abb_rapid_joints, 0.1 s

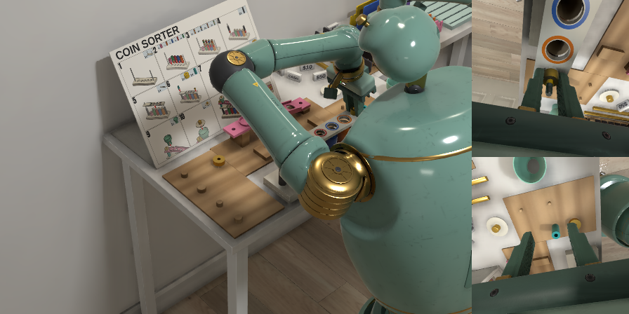R joints 126 64 -91 125 -116 124 109, 428 -275 157, 0 -1 -100, -100 0 0, 45. L joints 123 3 -92 109 125 -81 40, 372 -110 123, 0 -26 -96, 100 1 0, 19. Torso joints 186. Base. Camera -605 1068 1241, 59 -49 -64, -64 -77 0
T_ROB_R: MoveAbsJ [126.2,64.1,-90.9,125.0,-116.0,123.5,108.9], vmax, fine, tool0;
T_ROB_R: g_MoveTo 45.0;
T_ROB_L: MoveAbsJ [123.3,3.0,-92.0,109.0,125.2,-81.5,39.6], vmax, fine, tool0;
T_ROB_L: g_MoveTo 18.9;
Set_torso [185.7];
Set_base [0.0,0.0,0.0];

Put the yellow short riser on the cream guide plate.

T_ROB_L: MoveAbsJ [123.3,3.0,-92.0,109.1,125.1,-81.4,39.7], vmax, fine, tool0;
T_ROB_L: g_MoveTo 39.9;
Set_base [0.0,0.1,0.0];
